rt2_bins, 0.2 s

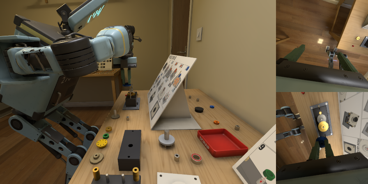R 470 -112 147, 0 0 -100, 100 0 0, 18. L 448 363 247, 0 0 -100, 0 -100 0, 110. Base. Camera 570 -757 297, -6 95 -30, 100 5 -5

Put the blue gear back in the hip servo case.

0 133 149 128 128 128 128 226 128 128 128 128 128 128 0 128 128 128
